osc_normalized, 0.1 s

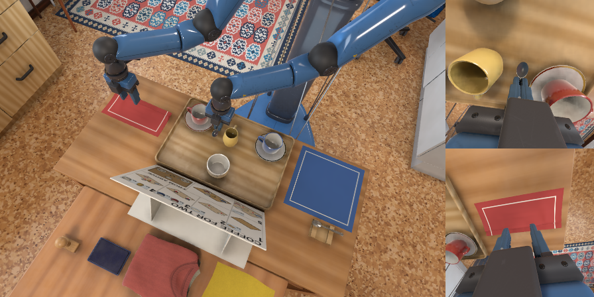R 475 -543 95, 0 7 -100, 1 -100 -7, 43. L 406 -218 29, 0 0 -100, -1 -100 0, 5. Base. Camera 891 -58 926, -41 -11 -91, -40 91 7

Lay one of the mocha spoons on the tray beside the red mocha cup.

[0.000, 0.000, 0.000, 0.000, 0.000, 0.000, 0.09, -0.002, 0.002, -0.011, 0.000, 0.000, 0.000, 0.97, 0.000, 0.000, 0.000]
